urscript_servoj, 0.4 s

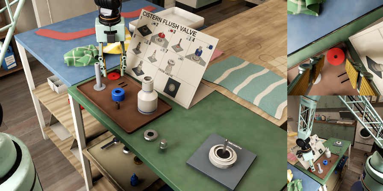R joints -15 39 116 0 24 -31, 691 178 49, 0 0 -100, 72 -69 0, 64. Torso joints 155. Camera -86 -675 793, 60 52 -61, 66 -76 0
servoj([-0.2626, 0.6890, 2.0250, 0.0041, 0.4261, -0.5482])
rq_move(162)
set_torso([0.155])

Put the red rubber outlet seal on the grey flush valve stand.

servoj([-0.2629, 0.7166, 2.0290, 0.0040, 0.3918, -0.5474])
